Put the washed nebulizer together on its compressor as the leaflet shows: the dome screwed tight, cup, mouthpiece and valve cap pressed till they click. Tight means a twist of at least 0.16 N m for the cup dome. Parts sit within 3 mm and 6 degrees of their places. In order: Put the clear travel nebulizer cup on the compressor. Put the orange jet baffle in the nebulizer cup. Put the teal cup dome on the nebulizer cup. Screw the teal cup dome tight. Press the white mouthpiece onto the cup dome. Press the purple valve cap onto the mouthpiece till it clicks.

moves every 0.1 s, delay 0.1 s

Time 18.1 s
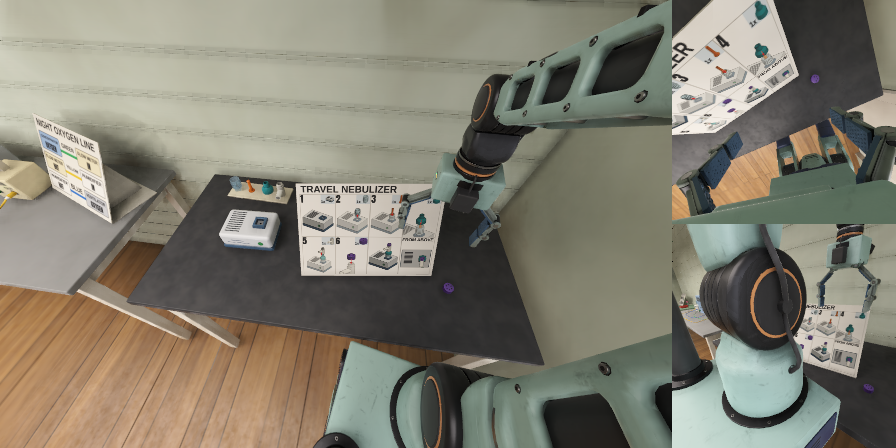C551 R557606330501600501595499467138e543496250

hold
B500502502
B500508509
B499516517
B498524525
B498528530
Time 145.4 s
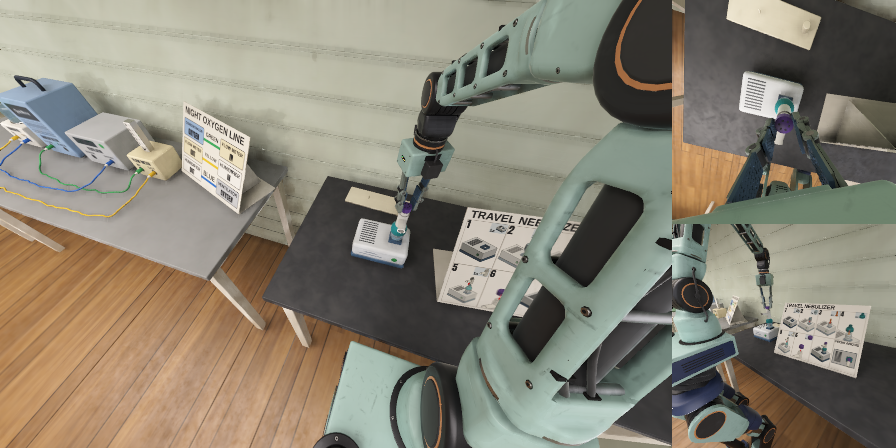C551 R548616362500600501598499521029e549503282

R501503500
R500503500
hold
R500502500
R500502500
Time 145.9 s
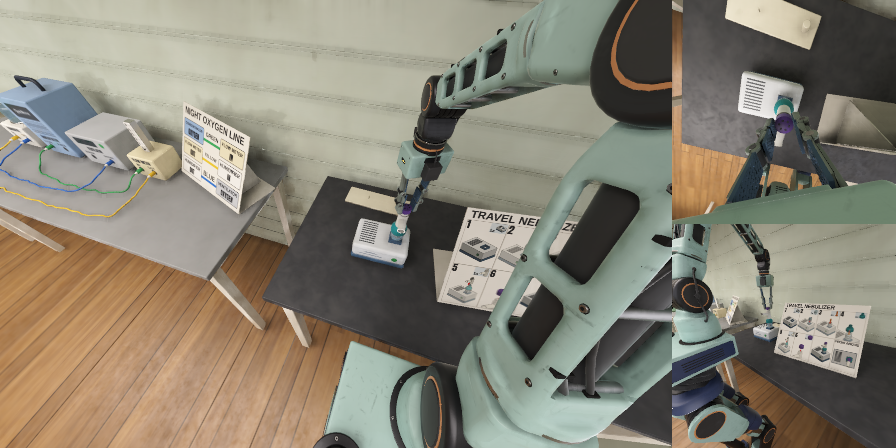C551 R548617362500600501598499521029e549503283

R500502500
R500502500
R500502500
R500502500
R500502500
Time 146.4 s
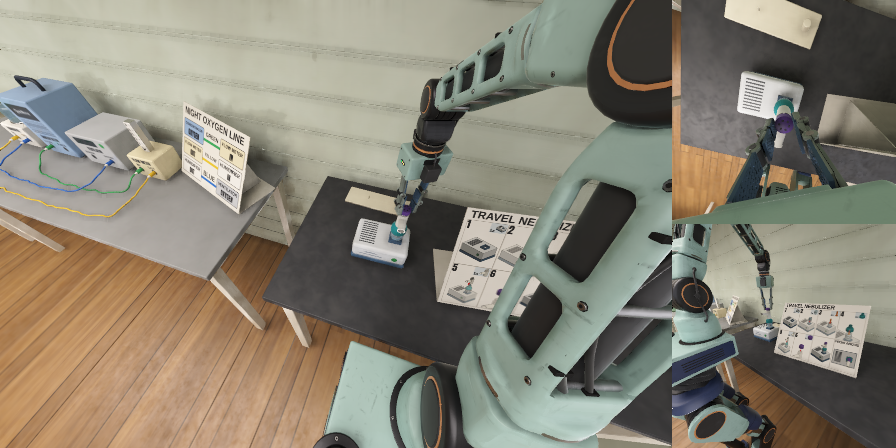C551 R548619362500600501598499521029e549503284

R500502500
R500503500
hold
R500502500
R500500500
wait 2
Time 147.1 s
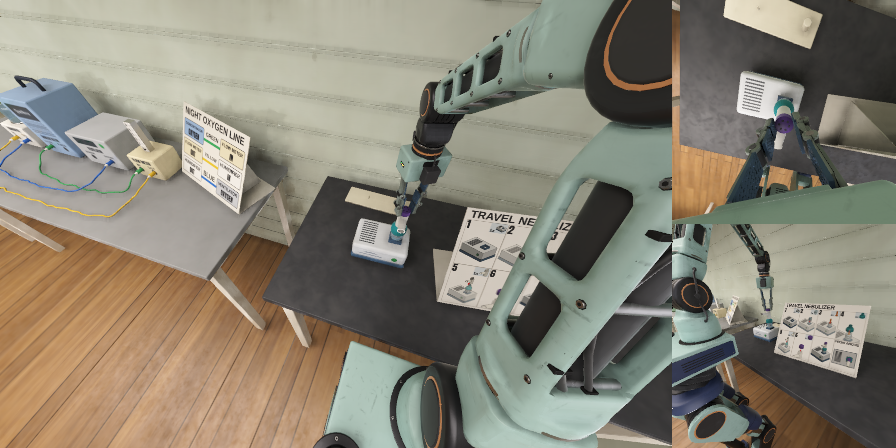C551 R548620362500600501598499521029e549503284

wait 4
R500501500
R500502500
R500503500
R500504501
R500505501
R500506500
hold
R500506500
R500507500
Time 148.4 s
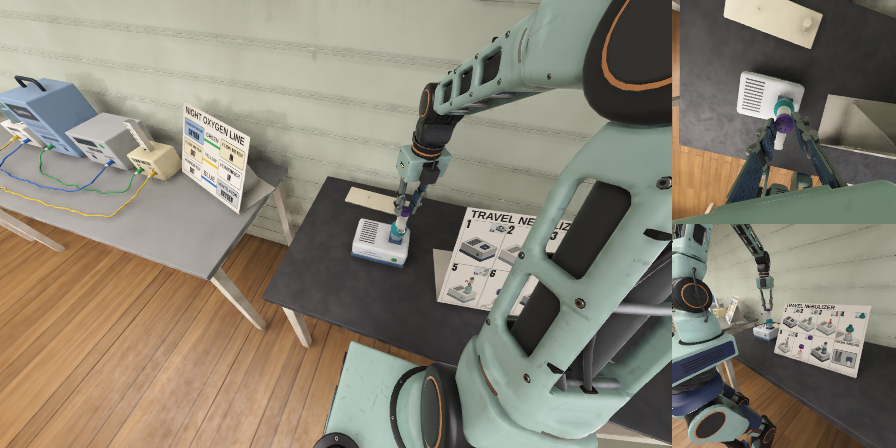C551 R548620362500600502598499521029e549503285

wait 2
R500506500
R500504500
R500502500
R500500500
hold
R500499500
hold
R500498500
hold
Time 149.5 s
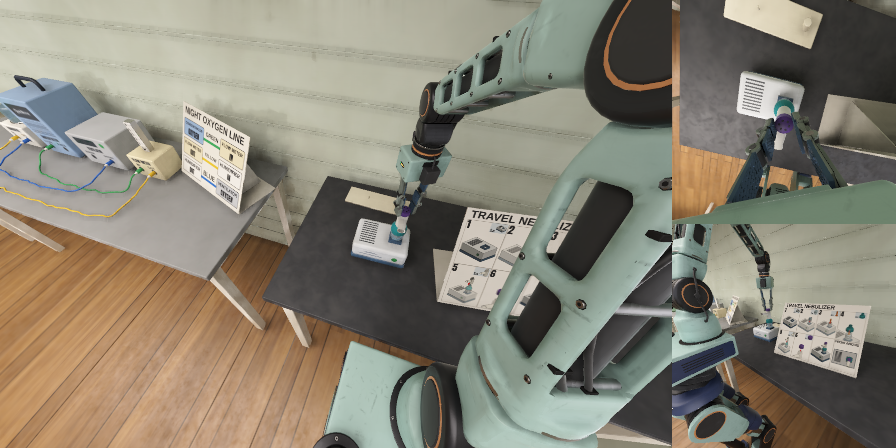C551 R548620362500600501598499521029e549503284

hold
hold
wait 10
R500498500
R500496500
R500495500
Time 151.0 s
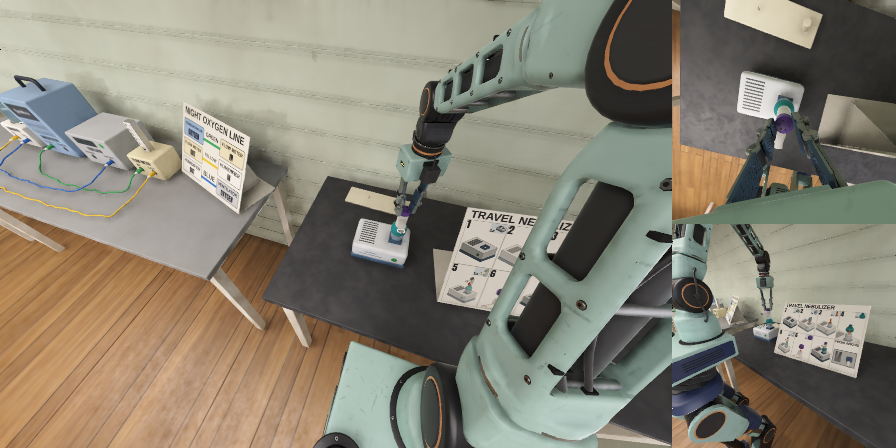C551 R548619362500600501598499521029e549503284

R501495500
R501496500
R500497500
hold
hold
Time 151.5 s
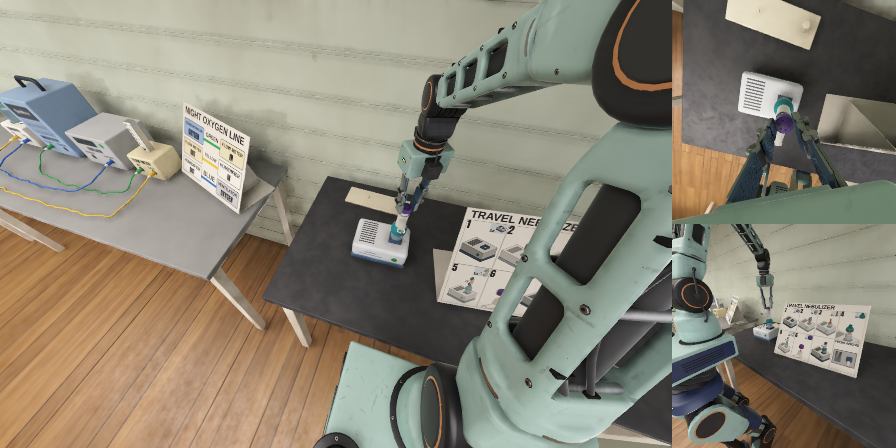C551 R549617362500600501598499521029e549503283

R500500500
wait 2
R500501500
R500502500
R500503500
R501503500
hold
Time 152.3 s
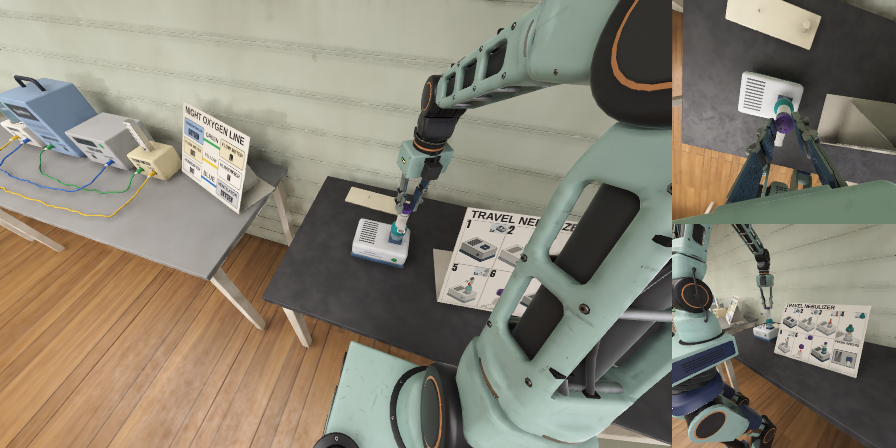C551 R548617362500600501598499521029e549503283

R500502500
R499502500
R499502500
R500502500
R500502500
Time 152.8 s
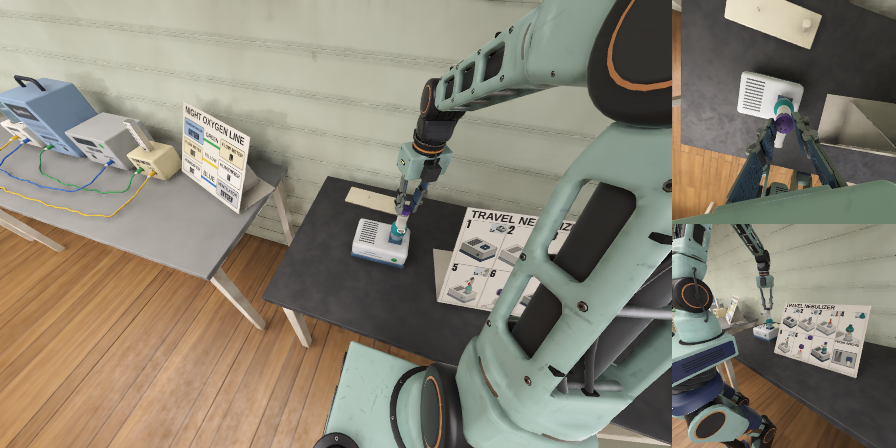C551 R548618362500600501598499521029e549503284

R500502500
R500503500
R500503500
R500502500
R500500500
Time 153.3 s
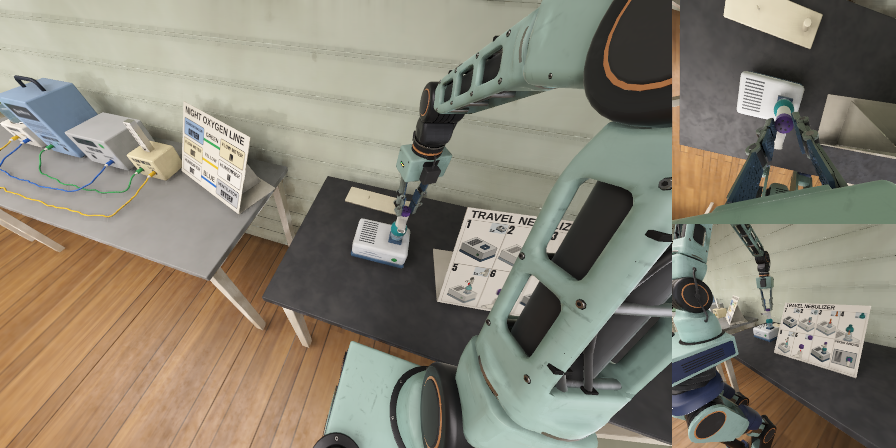C551 R548620362500600502598499521029e549503284

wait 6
R500501500
R500502500
R500503500
R500504500
R500505500
R500506500
R500507500
hold
R501507500
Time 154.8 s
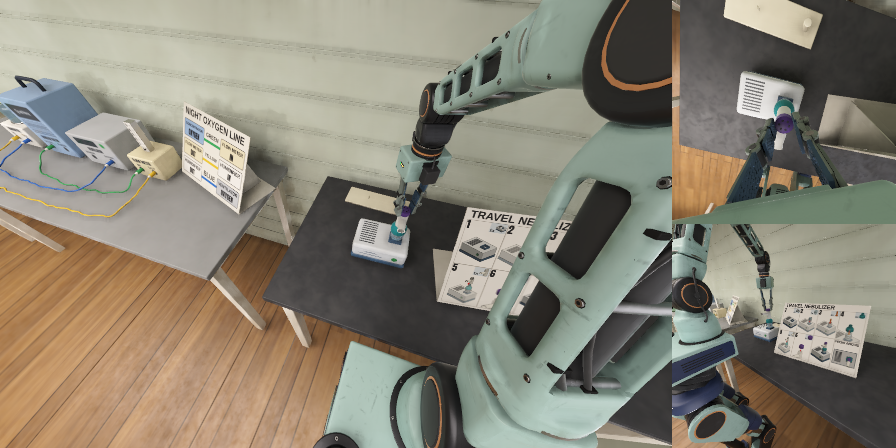C551 R549620362500600502598499521029e549503285

R501508500
hold
hold
R500507500
R500505500
R501504500
hold
R501503500
hold
hold
hold
hold
hold
hold
hold
R500502500
R500501500
hold
R501500500
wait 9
R500499500
hold
hold
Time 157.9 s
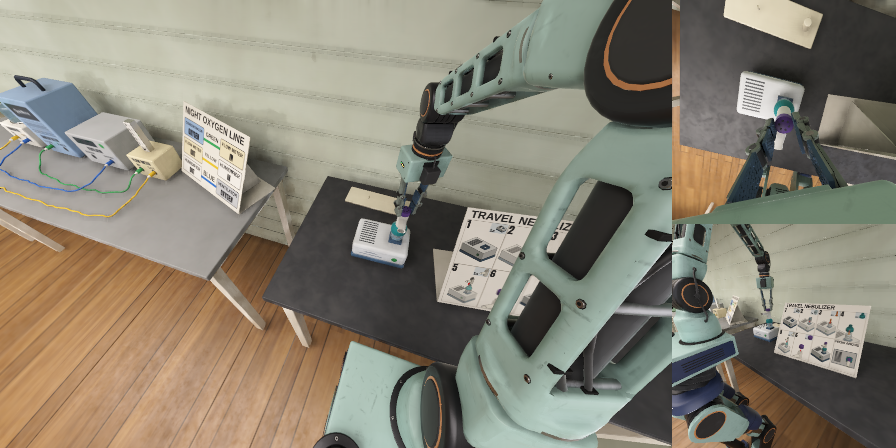C551 R548620362500600501598500521029e549503284

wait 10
R501500500
R501501500500500500521
hold
hold
hold
hold
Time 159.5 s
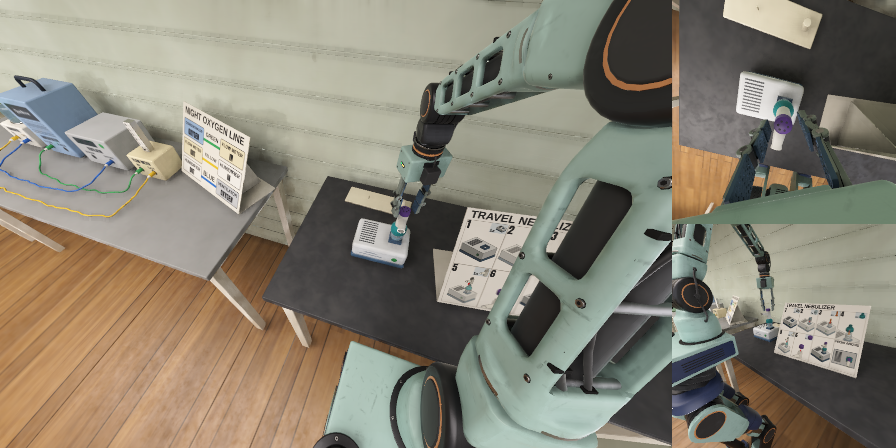C551 R549620362500600502598500521050e549503284

hold
R500495500500500500506
R500489500500500500517
R499482500
R499477500500500500535
R500472500
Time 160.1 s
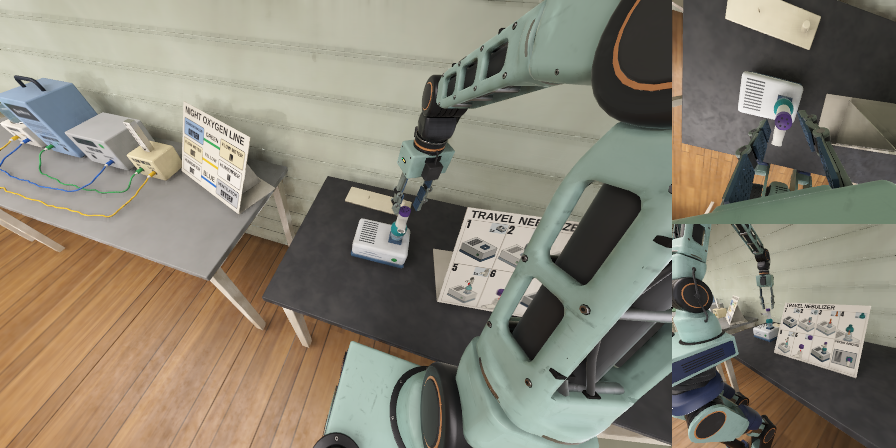C551 R548614362500600502598499521050e548502281

R500467498499500500540
R498466492499500500540
R497468487500500500540
R496472482500500500531
R495475479499500500528
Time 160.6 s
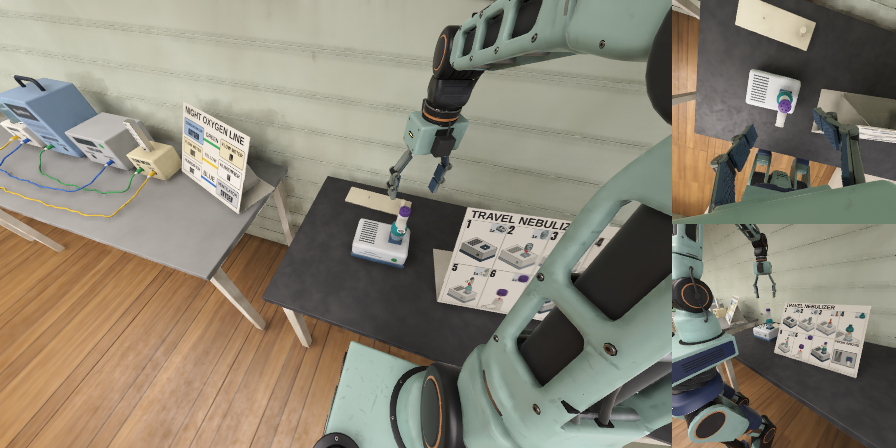C551 R548599359500600502598499521104e547499273

R494479480
R495482482500500500509
R496486486
R497490490
hold
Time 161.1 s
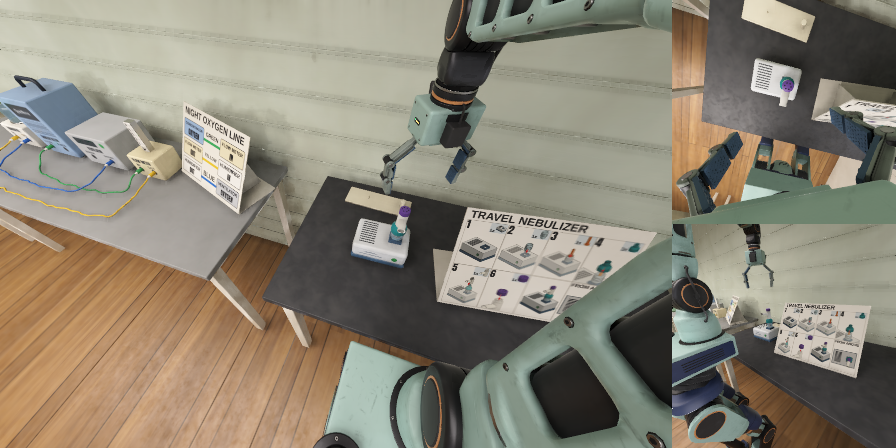C551 R545587349500600502598499521138e544497261

hold
hold
R500500500
hold
hold
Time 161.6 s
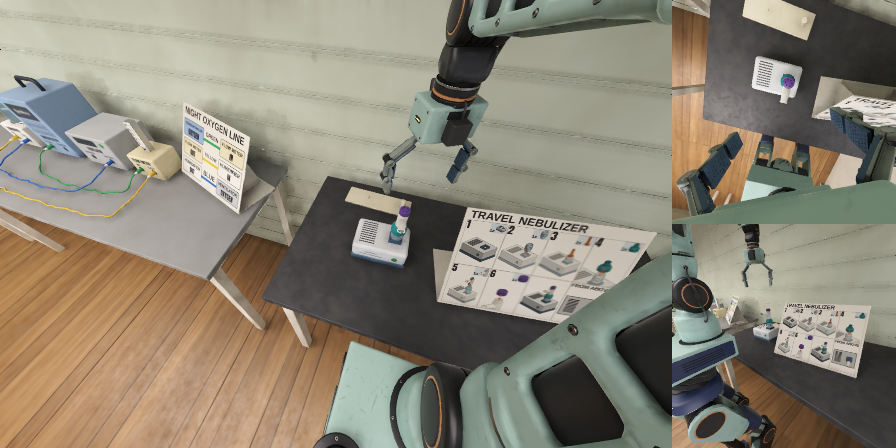C551 R545586347500600501598499521138e544496260

hold
hold
hold
hold
hold
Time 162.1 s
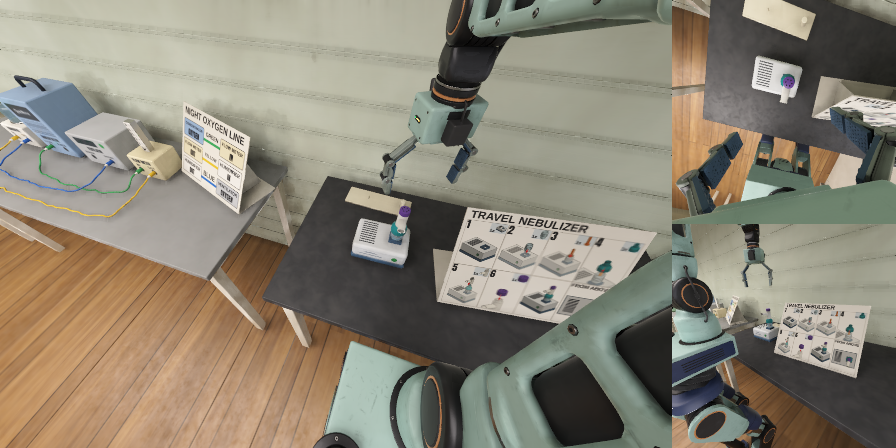C551 R545586347500600501598499521138e544496260

done
